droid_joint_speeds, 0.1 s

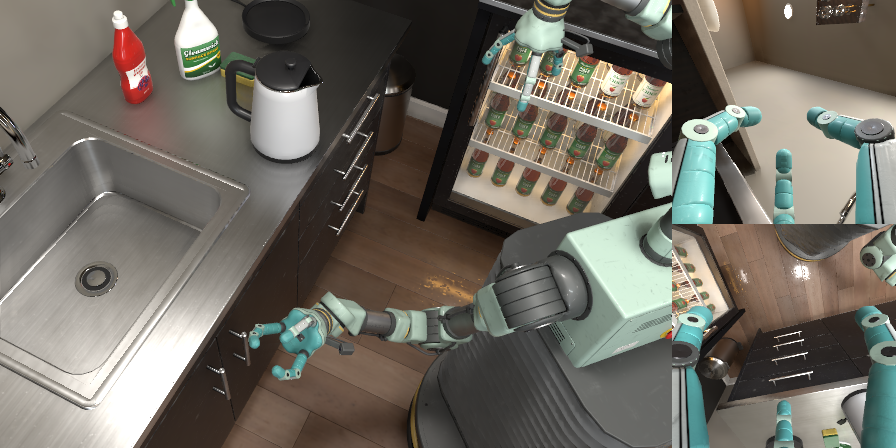R joints 133 1 -96 61 -99 134 104, 451 30 1134, 0 0 -100, 0 100 0, 142, tips 0 -82 147, 71 41 147, -71 41 147. L joints 18 1 70 116 35 42 95, 120 652 957, -42 64 64, 10 -67 74, 52, tips 0 34 146, 29 -17 147, -29 -17 147. Torso joints 205. Camera -289 754 1921, 53 -25 -81, -34 -94 7

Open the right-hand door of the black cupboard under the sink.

[0.00, 0.00, 0.00, 0.00, 0.00, 0.00, 0.00, 0.00, 0.000, 0.000, 0.000, 0.000, 0.000, 0.000, 0.000, 0.000, 0.000, -0.75, 0.01, 0.06, 0.00, 0.20, -0.63, 0.10, 0.63, 0.000, 0.000, 0.000, 0.000, 0.000, 0.000, 0.000, 0.000, 0.000, 0.000]
